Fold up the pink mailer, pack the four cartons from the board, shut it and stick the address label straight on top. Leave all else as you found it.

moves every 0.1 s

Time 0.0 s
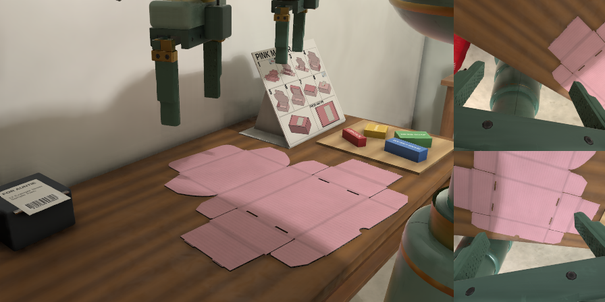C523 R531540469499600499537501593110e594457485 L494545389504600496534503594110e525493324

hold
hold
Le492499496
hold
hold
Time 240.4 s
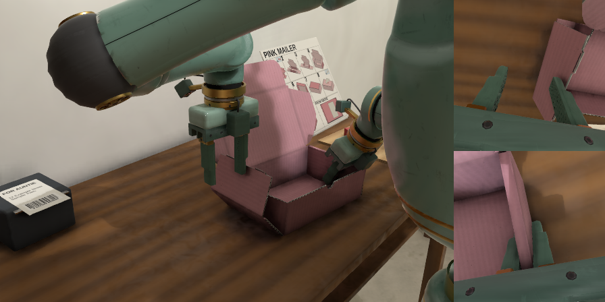C523 R559610479466585540577501564009e647564463 L504588430502600494576502565055e469524365

L504499504
L504499504
L505499504
L505499504
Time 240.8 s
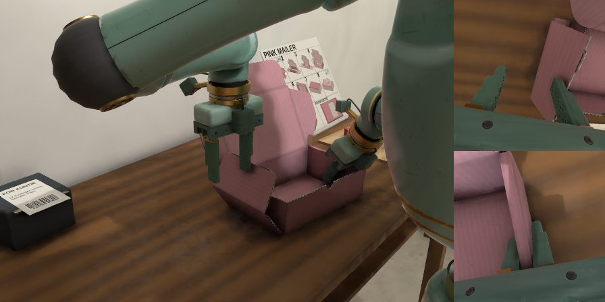C523 R559610479466585540577501564009e647564463 L506588431502600494576502565058e470525367

L504499504
L504500505500500499500
L505501505501500498500
L505502505502500498505e503506499
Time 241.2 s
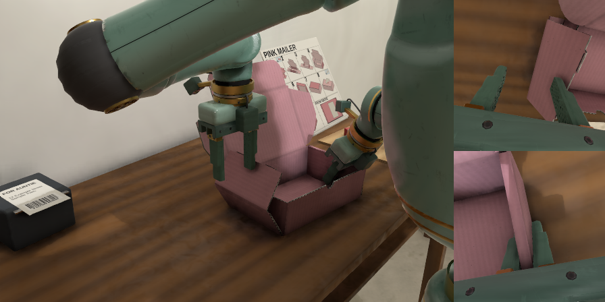C523 R559610479466585540577501564009e647564463 L508588433504600495576500565060e470526369

L504502504502500498500
L504502504502500498497
L505502505502500498500
L505503505502500497500
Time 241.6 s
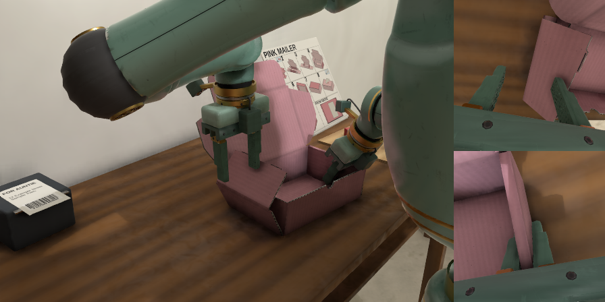C523 R559610479466585540577501564009e647563463 L510589435507600498576496565060e471528369

L505502504502500497503
L504502504502500497500
R499505501 L505503504502500497500
L504503504503500497500
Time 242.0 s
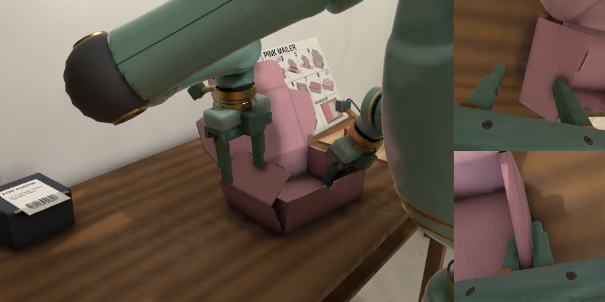C523 R559610479466585540577501564009e647563463 L512590437511599501576491565063e472529368

L504502504503500497500
L504502504503500497500
L505503504502500497503
L505503504502500497500
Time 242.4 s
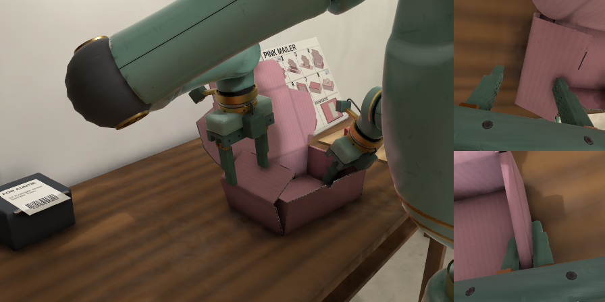C523 R559610479466585540577501564009e647563463 L514591438515599504575485564066e472530367

L504503504503500497500
L504504504503500497500
L504504503502500497500
L504504504502500497500
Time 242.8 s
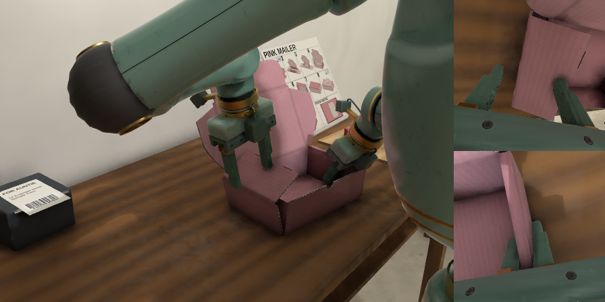C523 R559610479466585540577501564009e647563463 L516592440520598508574480564066e473531367

L504503504503500497504
L504504503503500497500
L504505503502500497500
L503505503502500497500
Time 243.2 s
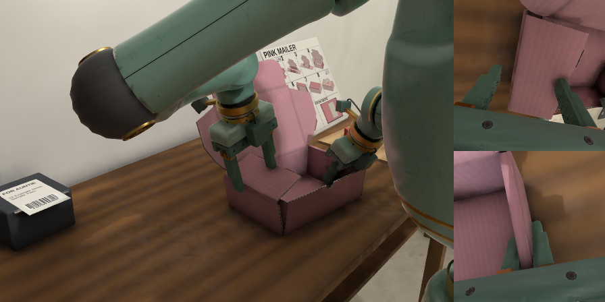C523 R559610479466585540577501564009e647563463 L518594441524596511573474563070e474533366

L503504503502500497500
L503504503502500497496
L504505503502500497500
L503505503503500497500
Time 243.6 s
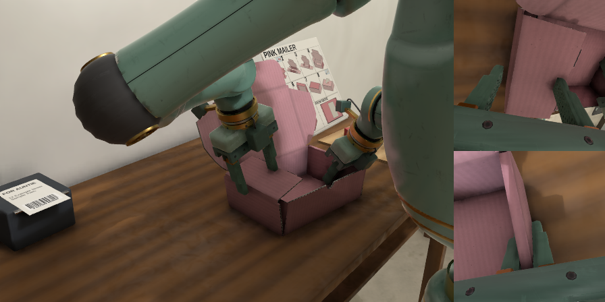C523 R559610479466585540577501564009e647563463 L519595443528595515572469562066e475534365

L503505503503500497500
L503504503503500497492
L504504503503500497500
L504503504502500497500
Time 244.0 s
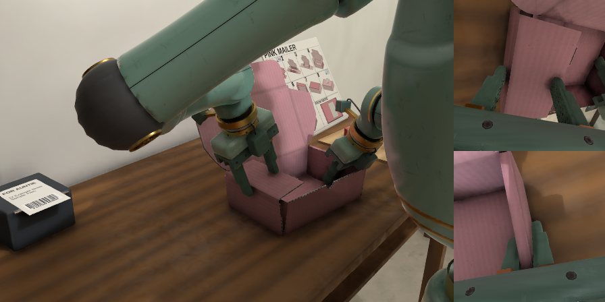C523 R559610479466585540577501564009e647563463 L521597444532593519571464561058e476535363

L504503504501500498495
L503502504500500500500
L503502503499500501500
hold
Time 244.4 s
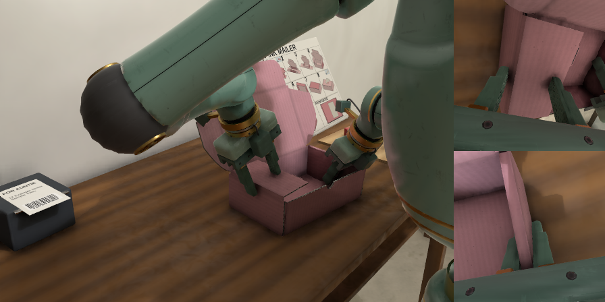C523 R559610479466585540577501564009e647563463 L522597445532593518571464561053e476536364

hold
L500501500
hold
hold
L500502500499500501500
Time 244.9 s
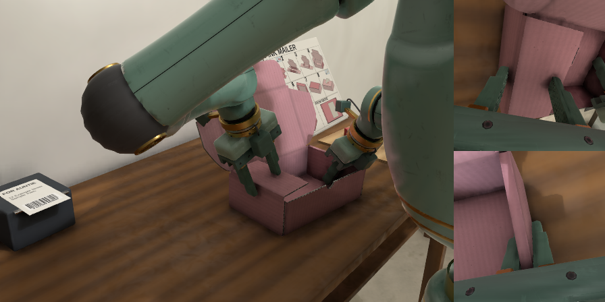C523 R559610479466585540577501564009e647563463 L522598445532593518571464561053e476536365

L500504501497500504500
L499506502495500506500
L499506502494500507503
L499507501494500507500
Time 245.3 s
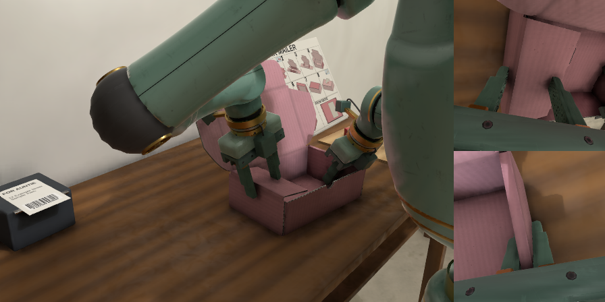C523 R559610479466585540577501564009e647564463 L522600445525596513573473563053e477538369

L500506500493500507500
L500506500493500508491
L499506500493500508500
L499507500493500508491
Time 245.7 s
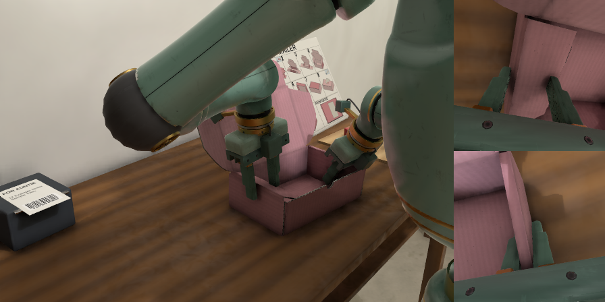C523 R559610479466585540577501564009e647563463 L521603445512599502575489565044e479540376

L499507500494500507500
L500508500496501505500
R499506501 L500508500496501504500
L499508500497500503494
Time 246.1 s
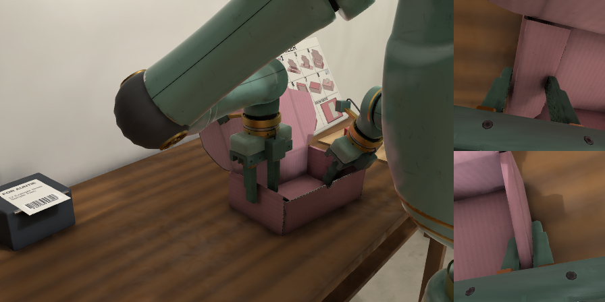C523 R559610479467585540577501564009e647564463 L521605445504600495576500565039e481542381

L499506499498500502500
L500507500499500501500
R499505501 L499507499499500500493
L498507499
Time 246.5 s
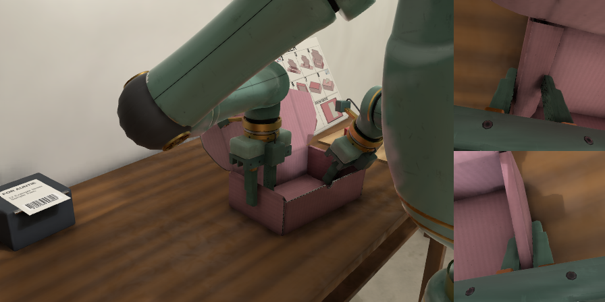C523 R559610479467585540577501563009e647564463 L520608444502600493576503565032e481542382

L500507499
L499506499500500500493
L498506498
L498506498500500499492
